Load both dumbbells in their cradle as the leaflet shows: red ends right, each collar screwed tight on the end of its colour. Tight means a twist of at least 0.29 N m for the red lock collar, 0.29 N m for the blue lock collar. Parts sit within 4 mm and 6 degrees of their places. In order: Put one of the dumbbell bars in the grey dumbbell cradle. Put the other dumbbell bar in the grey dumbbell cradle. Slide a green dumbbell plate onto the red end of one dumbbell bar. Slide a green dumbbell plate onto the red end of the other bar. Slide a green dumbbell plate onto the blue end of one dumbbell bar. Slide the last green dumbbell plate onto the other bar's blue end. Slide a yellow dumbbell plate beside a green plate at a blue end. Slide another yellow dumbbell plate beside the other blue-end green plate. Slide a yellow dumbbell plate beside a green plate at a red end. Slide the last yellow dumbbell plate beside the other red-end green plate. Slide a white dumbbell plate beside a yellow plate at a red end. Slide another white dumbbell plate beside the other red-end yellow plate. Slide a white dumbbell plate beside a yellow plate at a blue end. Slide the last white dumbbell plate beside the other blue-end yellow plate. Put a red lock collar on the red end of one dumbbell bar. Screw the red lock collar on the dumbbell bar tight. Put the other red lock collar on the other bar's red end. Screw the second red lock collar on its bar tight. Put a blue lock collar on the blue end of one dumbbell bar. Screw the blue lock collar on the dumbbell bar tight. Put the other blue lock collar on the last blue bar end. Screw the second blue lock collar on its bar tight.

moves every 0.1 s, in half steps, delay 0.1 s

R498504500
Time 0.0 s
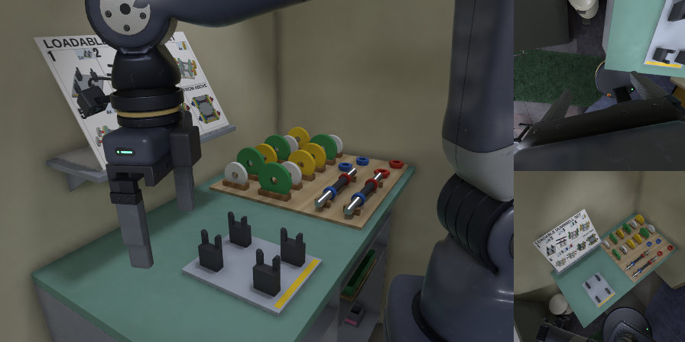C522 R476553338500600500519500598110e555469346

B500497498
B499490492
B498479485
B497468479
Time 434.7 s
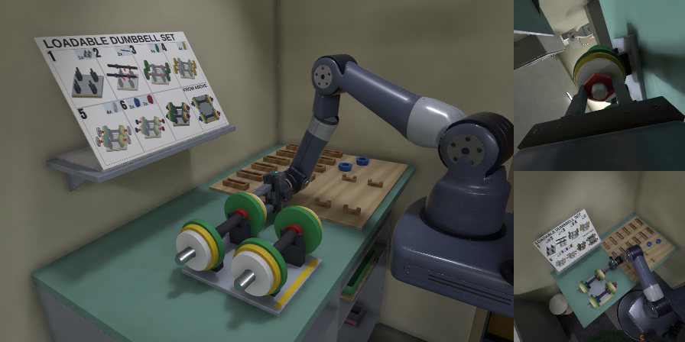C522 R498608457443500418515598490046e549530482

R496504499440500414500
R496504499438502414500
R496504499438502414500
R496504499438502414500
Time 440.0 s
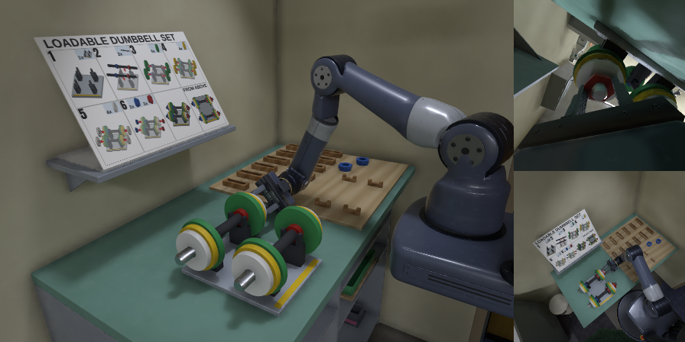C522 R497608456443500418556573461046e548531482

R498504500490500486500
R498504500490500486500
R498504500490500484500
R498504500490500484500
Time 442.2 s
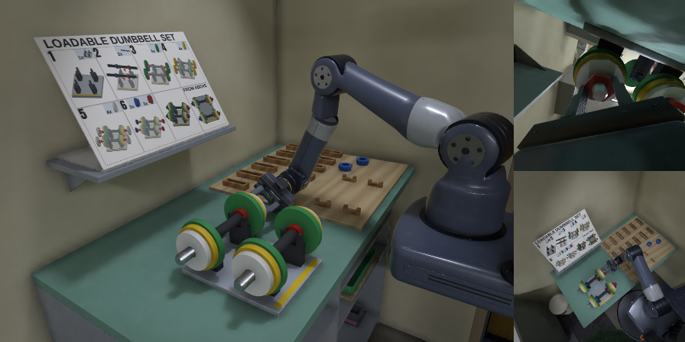C522 R497608456443500418566560455046e548531482

hold
hold
R496504499500500500520
hold
hold
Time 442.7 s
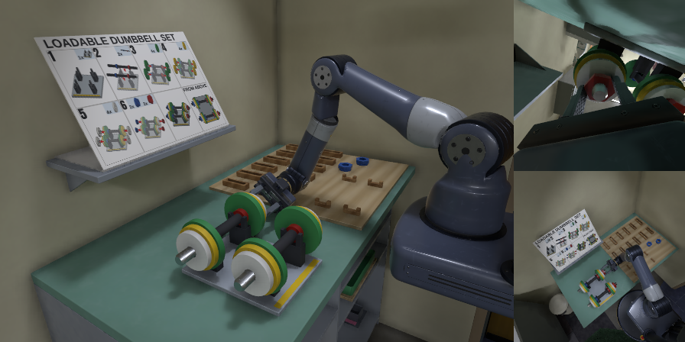C522 R497608456443500418566560455056e548531482

hold
hold
hold
R499502504
R501502506
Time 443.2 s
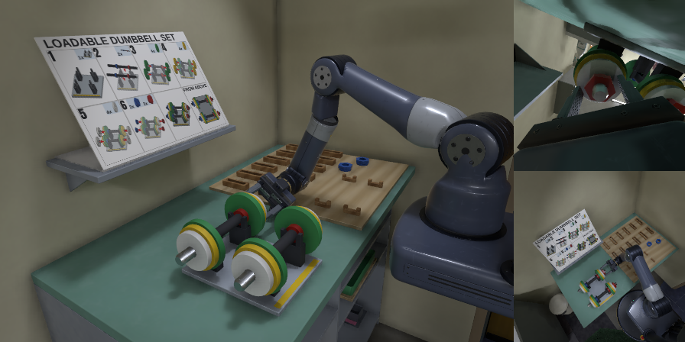C522 R497608456443500418566560455066e548531482

R504502511
R508500515
R511494522
R514486526504498499500
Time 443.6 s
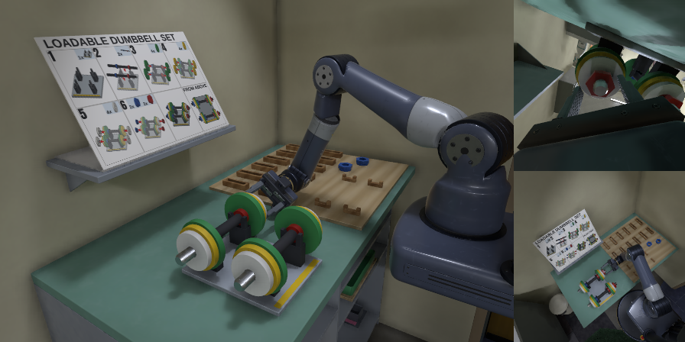C522 R499607459443500418566560455066e550530483

R518476529507498497500
R520468529509496497500
R523464534515494496500
R527464538519492495500
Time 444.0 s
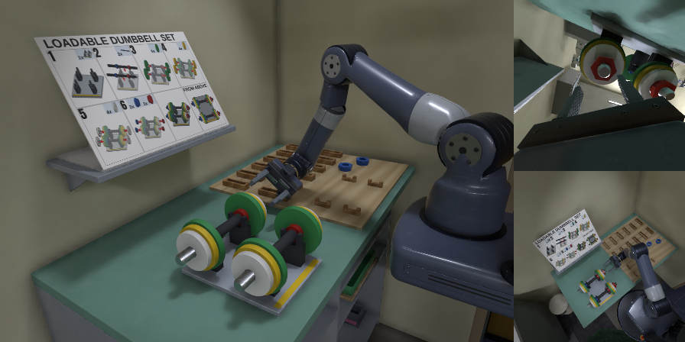C522 R504601466445505417568562459066e555524485

R534470543523492495500
R539480550527490494500
R548488558529488492500
R555496563531488493500
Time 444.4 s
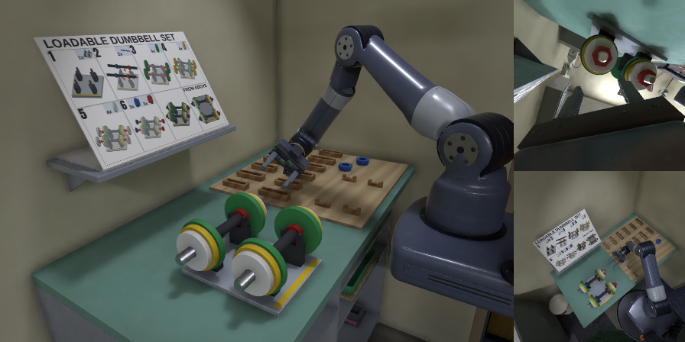C522 R512594476451523416572565476066e563514484

R559500567531486493500
R559502567532486491500
R561500568534486491500
R561500568533486493500
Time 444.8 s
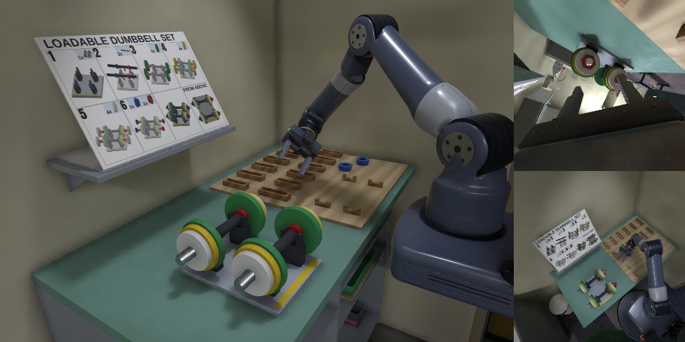C522 R526594491461546420577563498066e571508485

R558502569533486493500
R558502569534486491504
R558502569534486491500
R558502571533488493497
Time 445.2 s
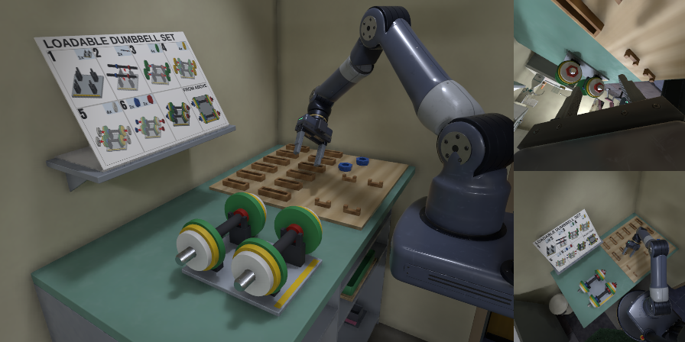C522 R539593506472566431580556522070e578503485

R560504572533488493500
R562508574533486493500
R564514574531486493500
R563516576529488492500
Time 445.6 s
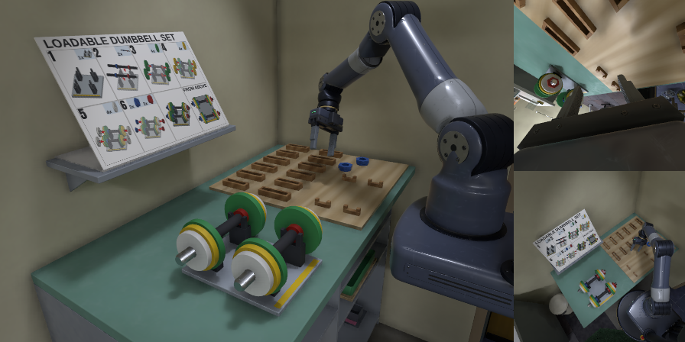C522 R553594522481583447579545542067e583501485

R565518576529488492500
R565522578529488492500
R565524578529490492500
R565524578529490492500
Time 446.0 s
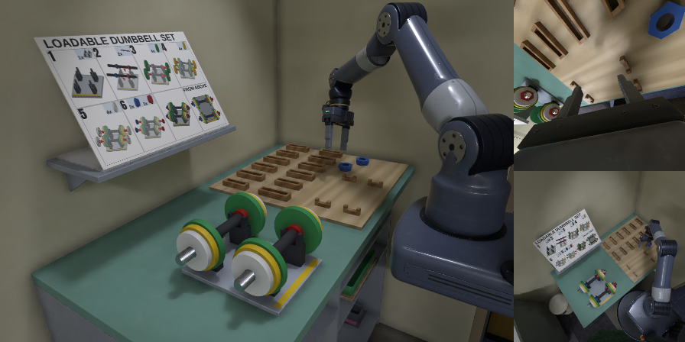C522 R568597539490593465577530557067e589501487

R565524578529488492500
R565522578529488492500
R562522574527490494500
R556522569525490496500
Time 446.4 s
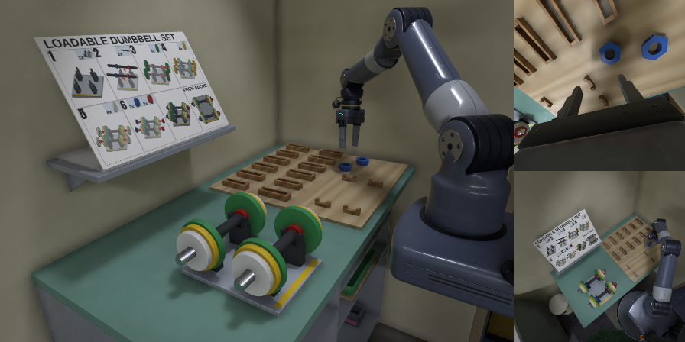C522 R583601556497599485573513567067e594504490

R549524562521492495500
R543526553515496496500
R532528541510496498500
R526528532506498499500
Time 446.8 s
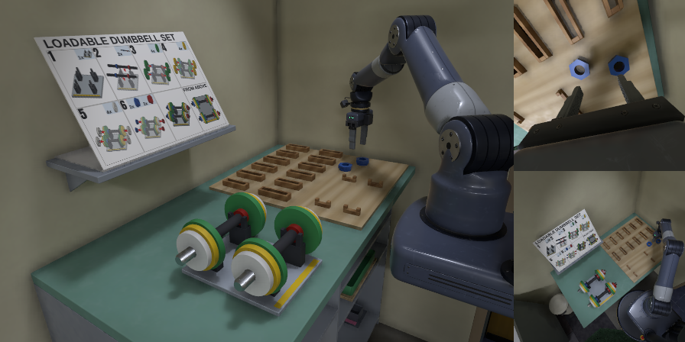C522 R594606569500600498570502572067e599509494

R518526527
R515526522
R513522518
R510516516
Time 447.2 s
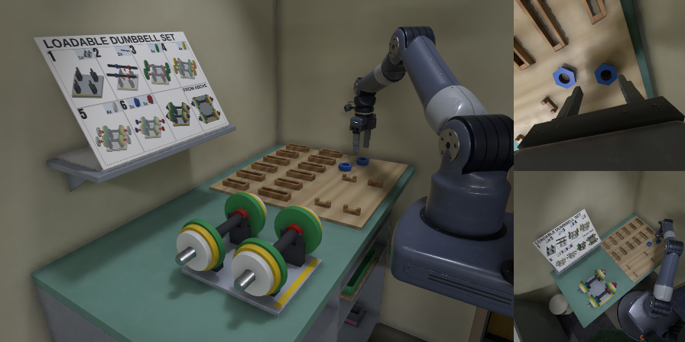C522 R599611575500600499569501572067e601515498

R505512509
R501508506
R500506502
hold
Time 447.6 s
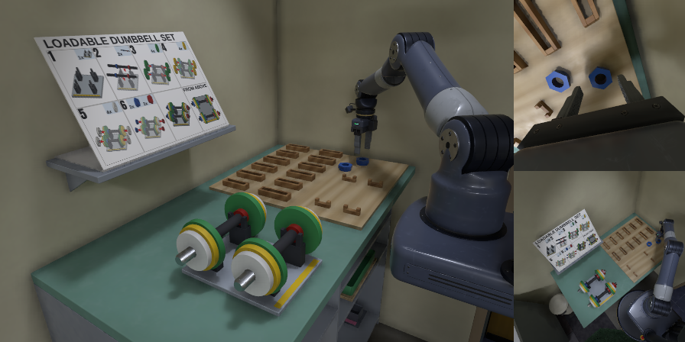C522 R601613577500600500569500572067e602519500

hold
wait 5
R496506499
R496510499
R498518498
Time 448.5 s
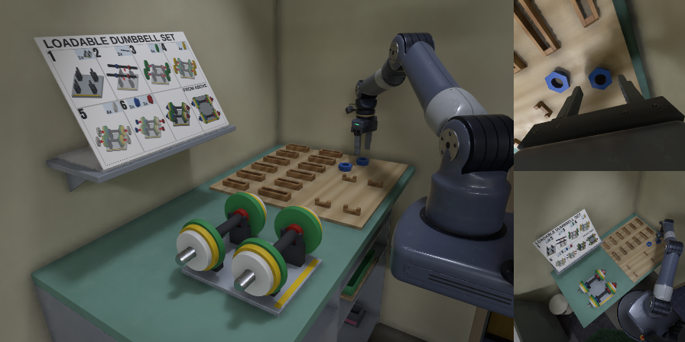C522 R600614577500600500569500572067e602519500

R500526498
R500530498500502498500
R498530500
R498528498
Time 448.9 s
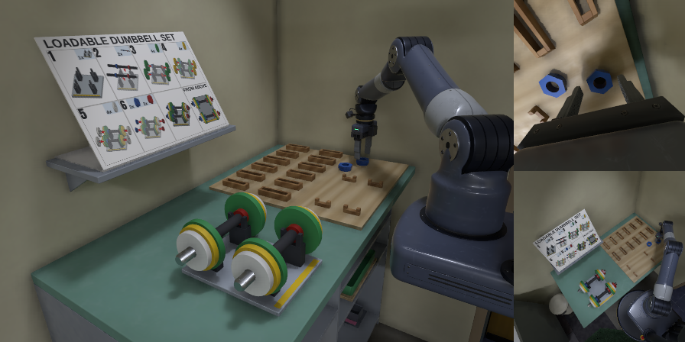C522 R601619577500600500570500572067e602521501

R498526500
R498522500
R498518498
R498512498
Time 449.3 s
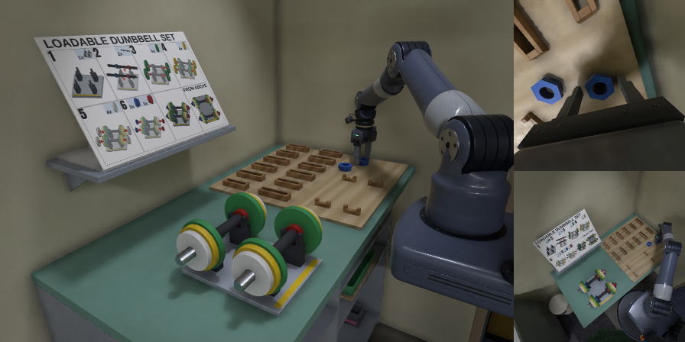C522 R601624577501600500570500572067e602524502

R498510500
hold
hold
hold
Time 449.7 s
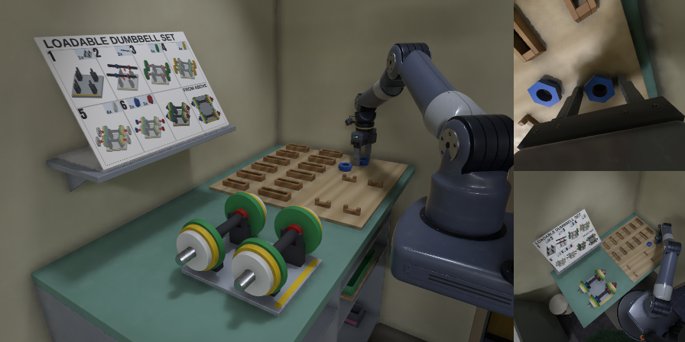C522 R601625577501600500570500572067e602525503

R496502497500500500460
R496502497500500500460
R498502500500500500460
R498502500500500500460
R498502500500500500460
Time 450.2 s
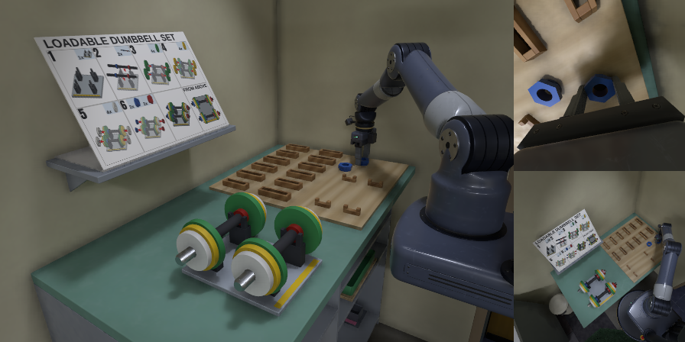C522 R601625577500600500570500572047e602525503

R498502500500500500490
R498502500500500500490
R498502500500500498490
hold
R496502497
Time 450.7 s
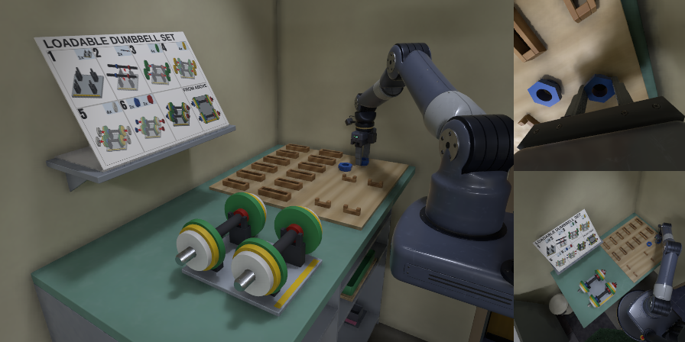C522 R601625577501600500570500572046e602525503

hold
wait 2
R496498499
R496494499
R496488499
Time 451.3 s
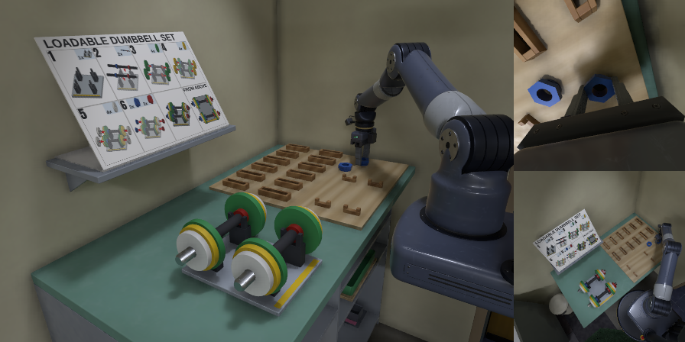C522 R601625577501600499570500572046e602525503

R497484495
R495478493
R493472491500498500500
R490466486500494500500
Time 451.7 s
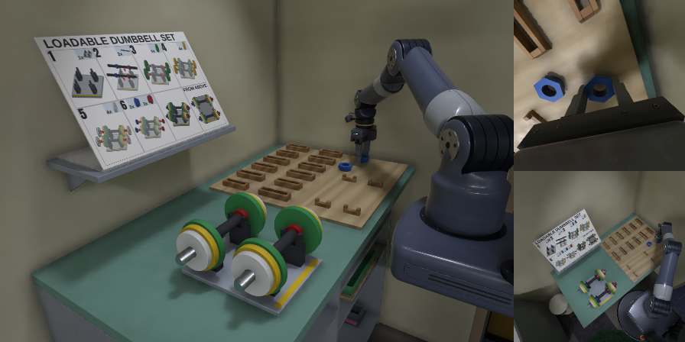C522 R601621576501600500570500572046e602522502

R487462480500488500500
R484462471502482498500
R481462465502478498500
R478462460502474498500
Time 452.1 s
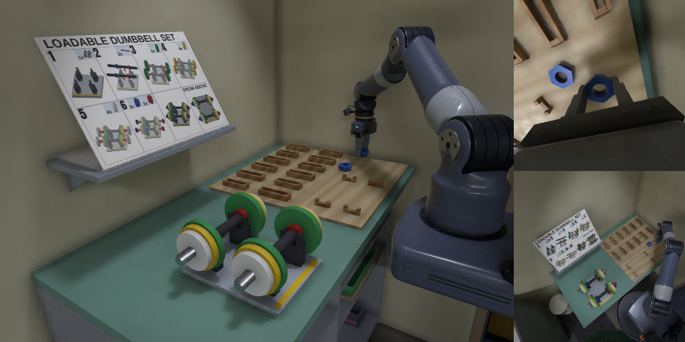C522 R598613572501600501563499577046e601513497

R474462456501470496500
R473464451501466494500
R475468452501464494500
R476472456503464494500
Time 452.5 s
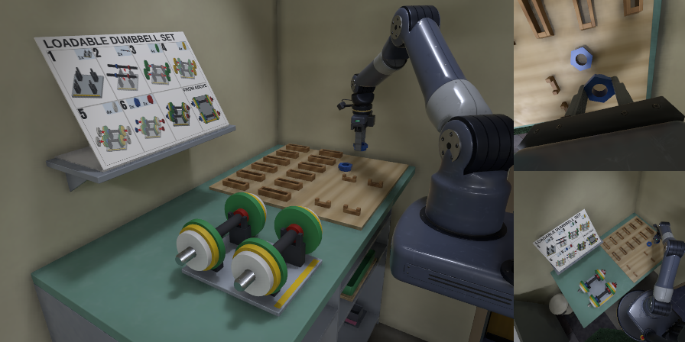C522 R594605563503600503544496589046e598502489

R476476458503466492500
R478480458502468488500
R478484460502466488500
R479488463502466488500
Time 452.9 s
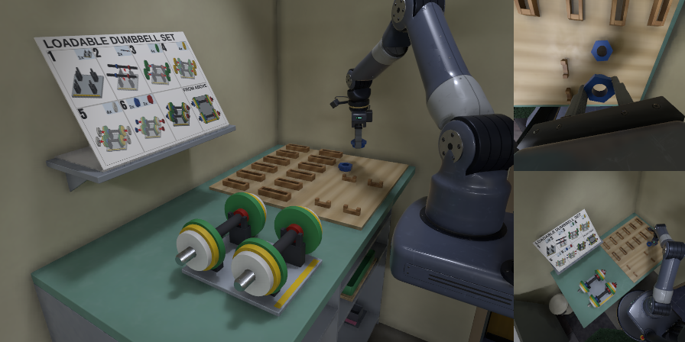C522 R589599553508599506519492598046e595493481

R481490465502468486500
R479490465504468486500
R477488464504468486500
R479488463502466486500
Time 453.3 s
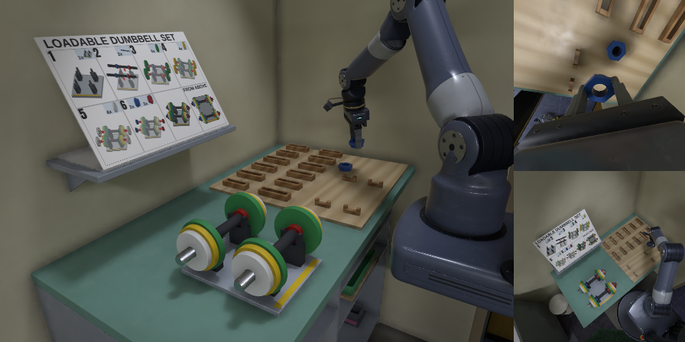C522 R585596545515598512494489599046e591487474

R479490465502466486500
R479490465504468486500
R477490464504468486500
R477490464502468486500
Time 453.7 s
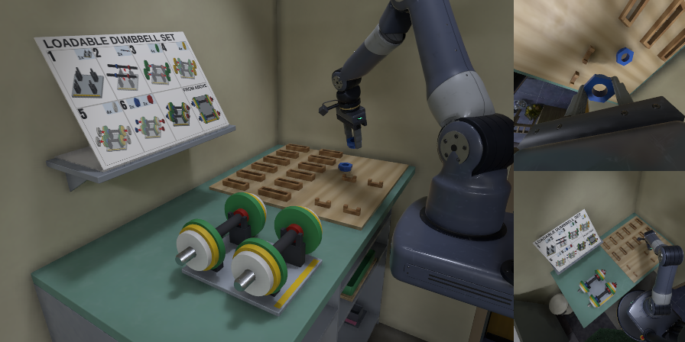C522 R581593538521596519468489594046e588483466

R477490466502466486500
R479490466504468486500
R479490465504468486500
R477490464502468486500
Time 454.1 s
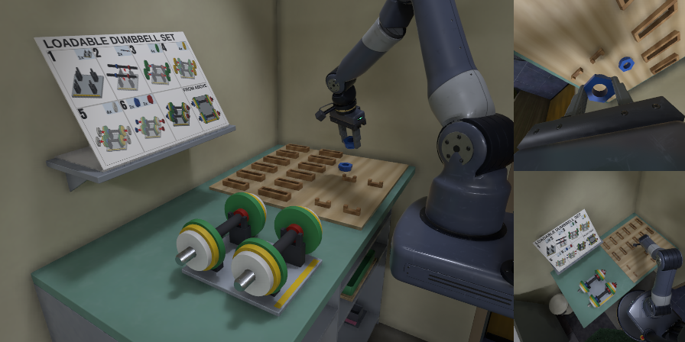C522 R577591530525593527445491583046e586479459

R477492464502468486500
R477492464502468484500
R475490462501468482500
R476490460501472482500
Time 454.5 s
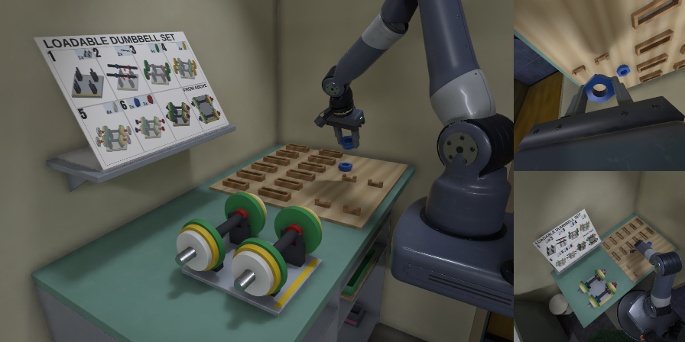C522 R573588523527589535425497567046e585476452

R478492460499474480500
R478492458498474475500
R476494458498476473500
R476494456498476473500
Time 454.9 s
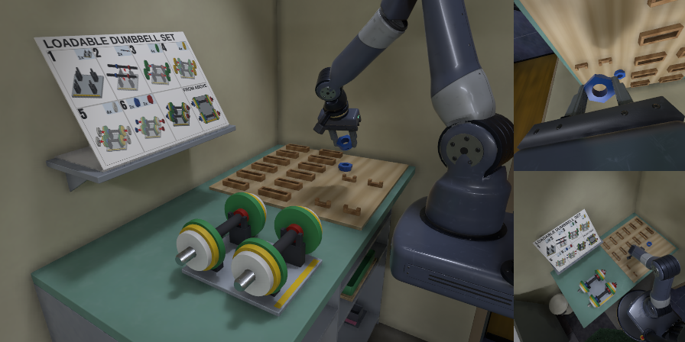C522 R569586514533585541414510550046e582474446

R478494456496478473500
R478494456496478473500
R476494456496478473500
R476492456496478471500
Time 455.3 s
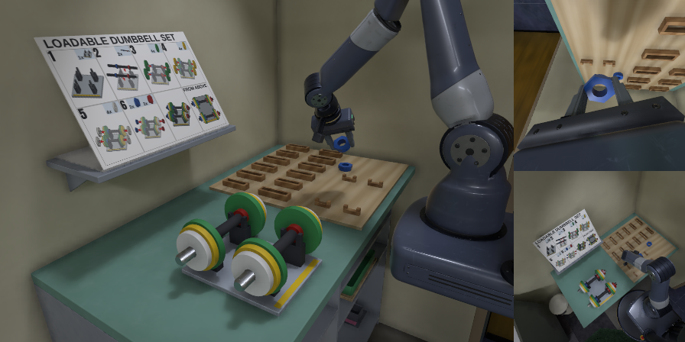C522 R565584506541579546410526536046e578475442

R474492456496478471500
R474494456496478471500
R476492458496478473500
R474492458496476473500
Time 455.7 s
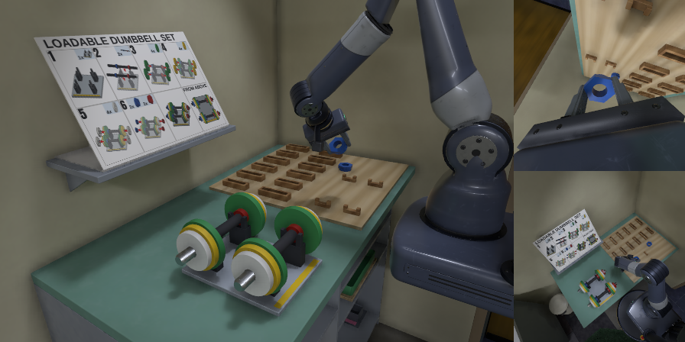C522 R560582495549570552414548518046e572476438

R474492456498478473500
R474492456498478471500
R474492458496478471500
R472492459496478473500
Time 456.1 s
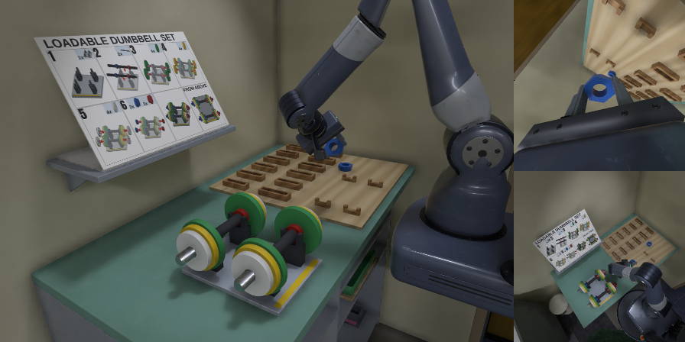C522 R555579485553560560424565502046e567477432

R472494457496478473500
R474492458496478473500
R474492460498478473500
R475494464498480475500
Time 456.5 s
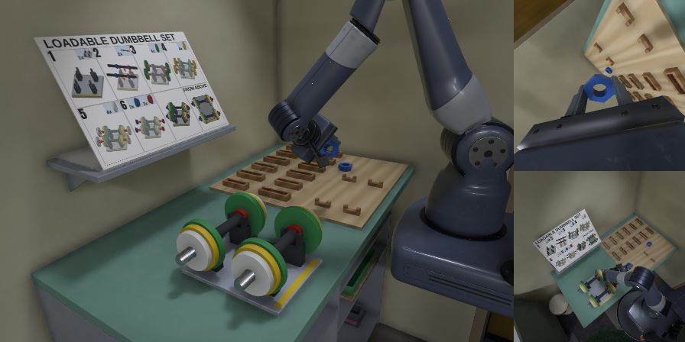C522 R550577476554551567440579488046e561479427

R477494466497482477500
R480496473499484480500
R483498477498488486500
R486498486499492490500
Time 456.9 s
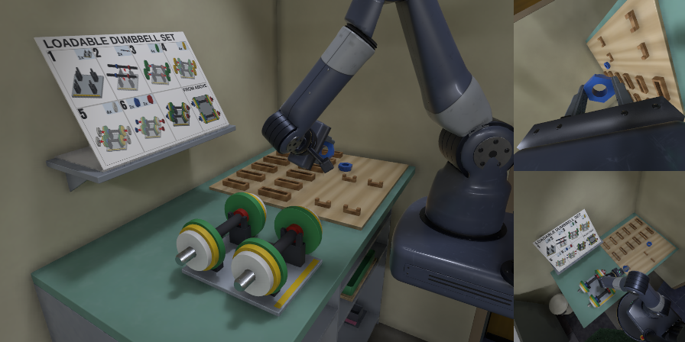C522 R546575469552544573454587480046e557481421

R491498491499496494500
R495502495501498496500
hold
hold
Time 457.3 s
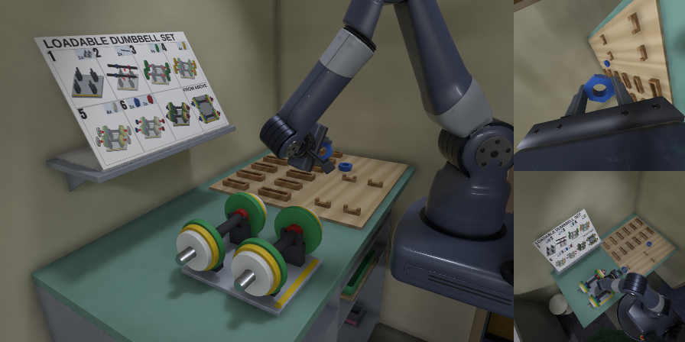C522 R544575467551541576462590477046e556481420

R496502499
hold
B500505500
B500513500
B500523500
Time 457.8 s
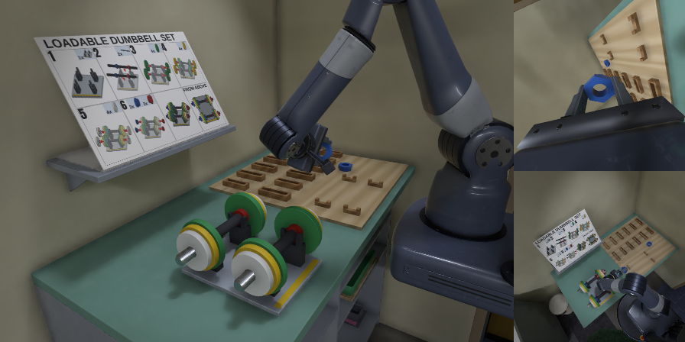C522 R543575466551541576462590477046e556482419

B500533500
B499541500
B500548500
B499556500
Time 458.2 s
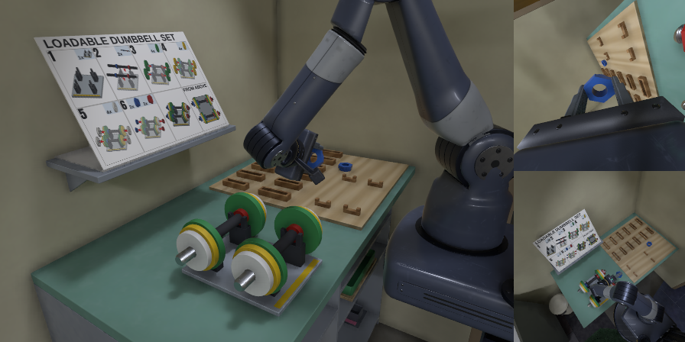C522 R535574452551540576462590478046e548482408

B500561499
B500565499
B499569500
B499569499
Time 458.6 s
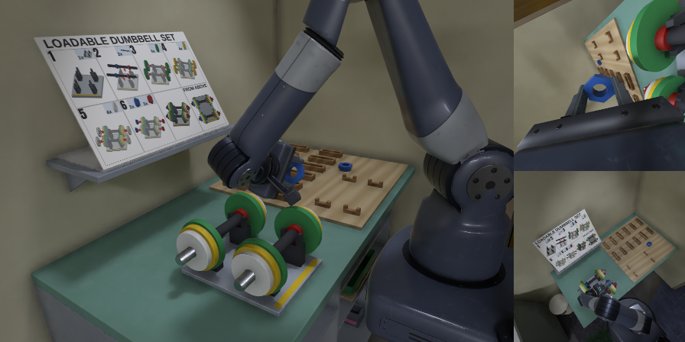C522 R520574430551540576462590478046e534482386

B499568499
B501569501
B501567500
B499561500
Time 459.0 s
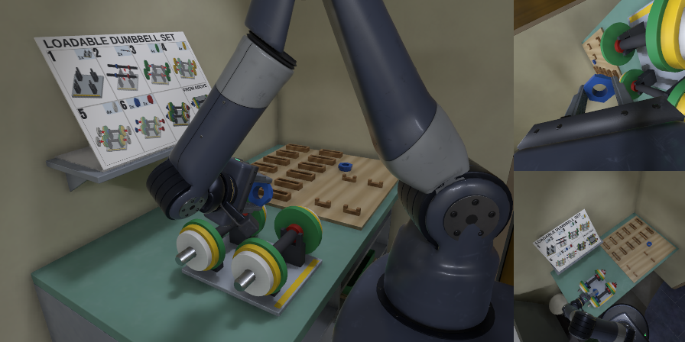C522 R502575406551540576463590478046e519481362

B498555499
B499548500
B500542500
B500534500
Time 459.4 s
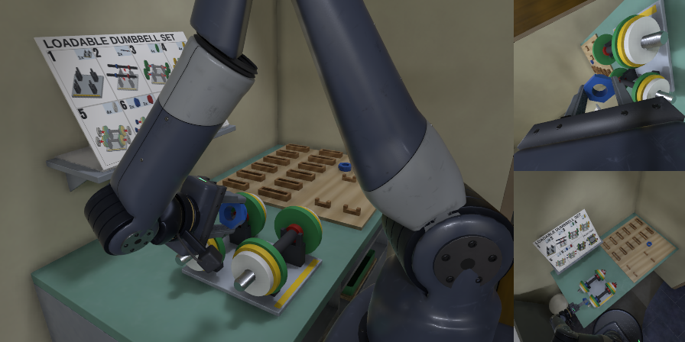C522 R491575387551540576462590478046e506480342

B499524500
B500515499
hold
hold
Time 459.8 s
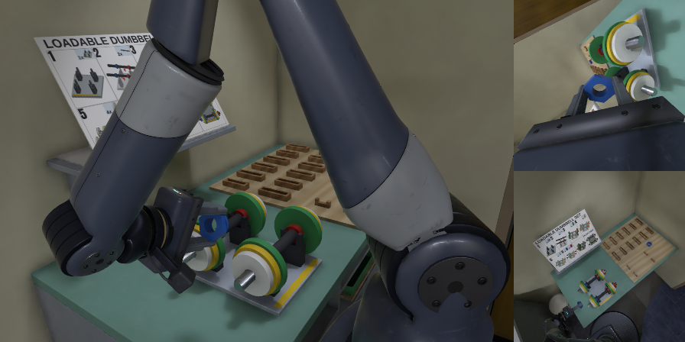C522 R485575379551540576462590478046e500481332

hold
hold
hold
hold
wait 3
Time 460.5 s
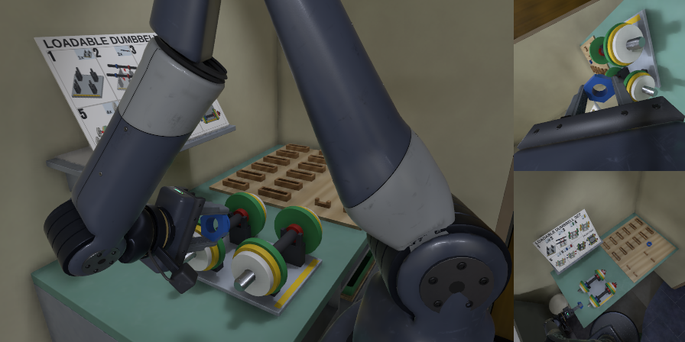C522 R485575379551540576462590478046e500480332

hold
R504506499500500498500
R504510499501498494500
R507518497502498488500
R507524495501496482500
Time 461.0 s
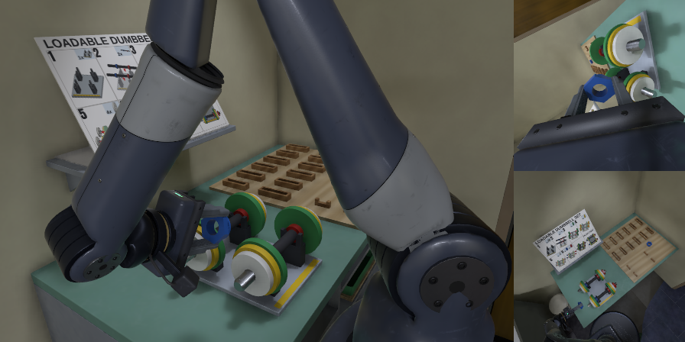C522 R485576379552538576465591478046e499481332

R507534495502496476500
R507540495502496472500
R509544493501494468500
R509544491501494468500
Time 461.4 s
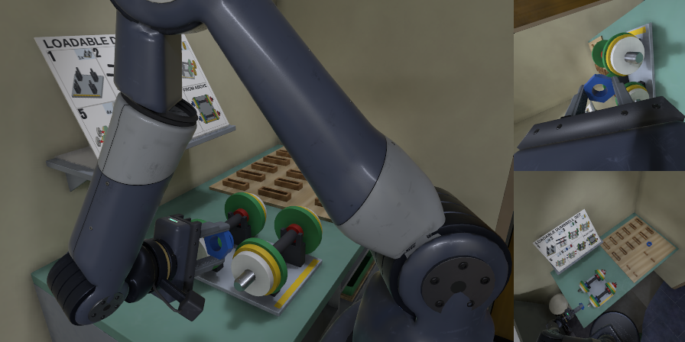C522 R487583378556527578484596478046e488489331

R509544491503494468500
R507544493503494468500
R507544495500494470500
R507544495500494472500
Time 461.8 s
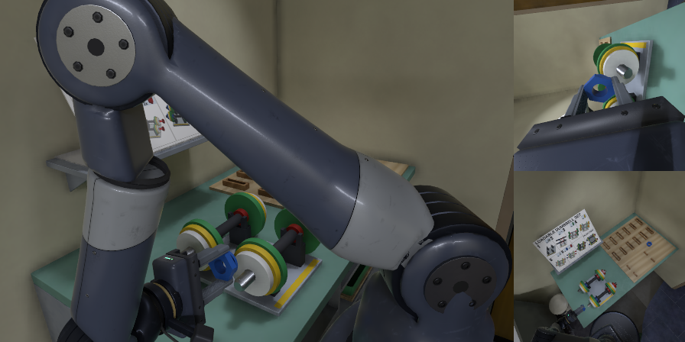C522 R488593376557512581509597479046e476503328

R507542497501496478500
R507540497501496482500
R506538501500498488500
R505532505
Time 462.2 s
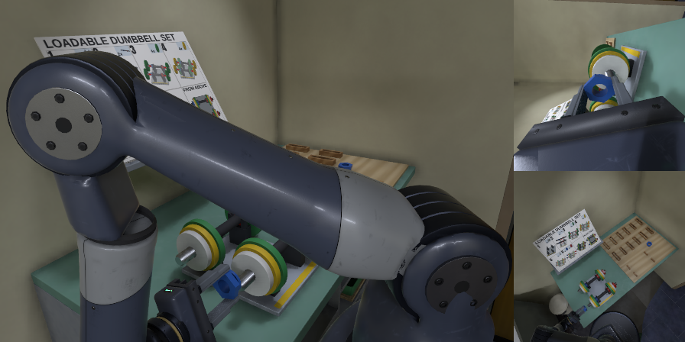C522 R489602375555502583526595481046e467516326

R507526507500500498500
R509520507
R509514507
R507508507
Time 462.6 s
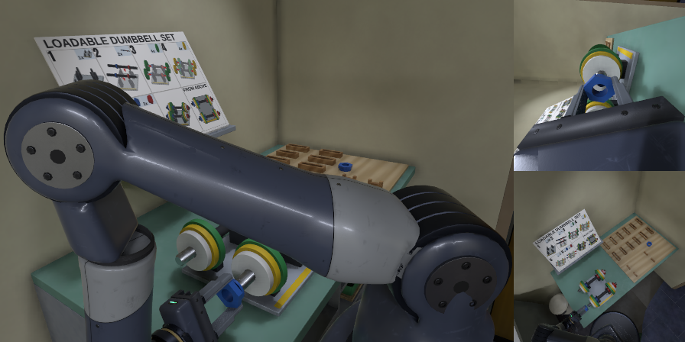C522 R490607377555501583528594481046e464523327

R505506505
hold
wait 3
R504500501
R506500501
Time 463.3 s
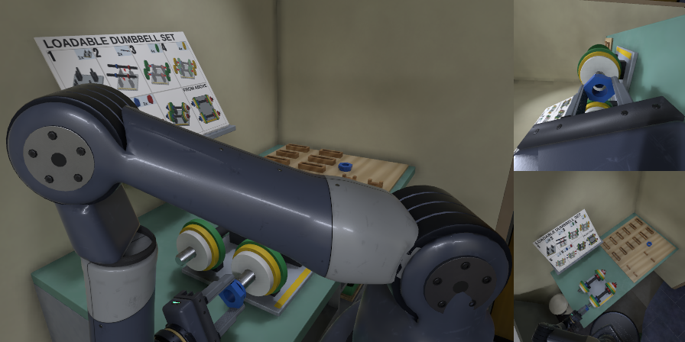C522 R490608377555501583527594481046e464524328

R508502501
R506502501
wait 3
R502500502
hold
